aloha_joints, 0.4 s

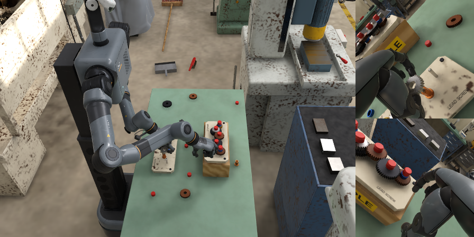R joints 19 68 -54 121 19 -52 65, 510 -221 163, 0 0 -100, 99 12 0, 43, tips 17 6 120, 27 87 121, 6 44 75, -13 40 67. L joints -12 3 -70 95 -43 -69 62, 297 -123 64, 1 1 -100, -98 20 -1, 21, tips 16 -21 107, 26 -72 109, 6 -45 63, -13 -42 57. Torso joints 858. Base. Camera 528 -1193 1358, -10 71 -70, 99 9 -5
[-0.211, 0.046, -1.227, 1.655, -0.745, -1.199, 1.081, 0.21, 0.016, -0.021, 0.107, 0.026, -0.072, 0.109, 0.006, -0.045, 0.063, -0.013, -0.042, 0.057, 0.325, 1.195, -0.938, 2.112, 0.336, -0.911, 1.127, 0.44, 0.017, 0.006, 0.120, 0.027, 0.087, 0.121, 0.006, 0.044, 0.075, -0.013, 0.040, 0.067, 0.858, 0.000, 0.000, 0.000]

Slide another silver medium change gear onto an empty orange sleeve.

[-0.207, 0.046, -1.233, 1.572, -0.777, -1.147, 1.148, 0.06, 0.018, -0.033, 0.104, 0.025, -0.059, 0.104, 0.006, -0.045, 0.063, -0.013, -0.042, 0.057, 0.325, 1.195, -0.938, 2.113, 0.336, -0.911, 1.127, 0.45, 0.016, 0.007, 0.120, 0.027, 0.086, 0.121, 0.006, 0.044, 0.075, -0.013, 0.040, 0.066, 0.858, 0.000, 0.000, 0.000]
